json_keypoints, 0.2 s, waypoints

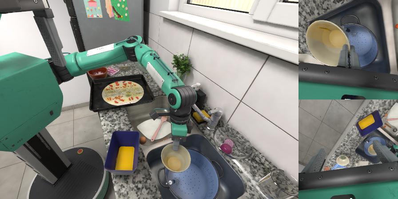R 497 -85 1380, 0 0 -100, 0 100 0, 110. L 731 132 1010, 11 -25 -96, -23 93 -27, 3. Camera 724 -175 1479, -26 72 -64, 93 37 4
{"right": {"points": [497.6, -84.6, 1499.9, 497.3, -149.8, 1380.0, 497.4, -19.8, 1379.8]}, "left": {"points": [716.9, 162.6, 1125.5, 728.0, 143.2, 1007.0, 733.3, 121.5, 1013.3]}}

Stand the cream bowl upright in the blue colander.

{"right": {"points": [497.3, -85.8, 1500.0, 497.1, -150.9, 1380.1, 497.1, -20.9, 1380.0]}, "left": {"points": [747.4, 172.2, 1085.5, 758.3, 148.3, 968.0, 765.8, 130.7, 974.0]}}
